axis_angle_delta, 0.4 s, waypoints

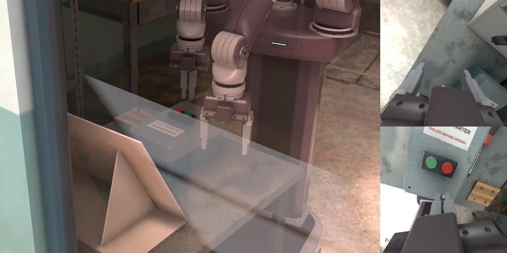R 380 -86 151, 0 -2 -100, 31 -95 2, 8. L 579 108 147, 0 0 -100, 24 -97 0, 80. Base. Camera 1707 577 827, -79 -39 -46, -45 89 2

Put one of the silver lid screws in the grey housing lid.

right position: 0.6 8.5 -0.9; rotation: 0.96 0.29 -0.01 0.8; gripper: 0.0
left position: 0.0 0.0 0.0; rotation: -0.33 -0.49 -0.81 0.1
base: 0.0 0.0 0.0
